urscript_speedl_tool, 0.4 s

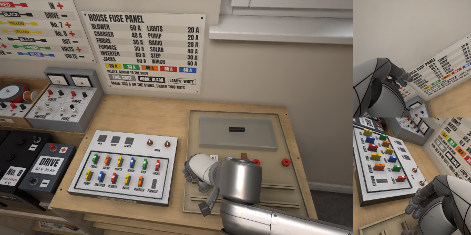R 41 610 261, -1 100 0, -56 -1 83, 28, tips 15 29 134, 25 72 136, 7 73 135, -11 44 71. L -245 92 437, 0 100 0, -2 0 -100, 104, tips 9 10 133, 25 -112 135, 7 -113 135, -11 -113 131. Base. Camera 711, -2 76 65, 100 3 0

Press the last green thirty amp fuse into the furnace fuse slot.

speedl(in_tool([-0.111, -0.105, 0.005, 0.01, 0.01, 0.63]), a=5) # right
rq_move(188) # right
set_thumb([0.000, 0.000, 0.000]) # right
set_index([0.000, 0.000, 0.000]) # right
set_middle([0.000, 0.000, 0.000]) # right
set_ring([0.000, 0.000, 0.000]) # right
speedl(in_tool([0.000, 0.000, 0.000, 0.00, 0.00, 0.00]), a=5) # left
rq_move(0) # left
set_thumb([0.000, 0.000, 0.000]) # left
set_index([0.000, 0.000, 0.000]) # left
set_middle([0.000, 0.000, 0.000]) # left
set_ring([0.000, 0.000, 0.000]) # left
set_base([0.000, 0.000, 0.000])
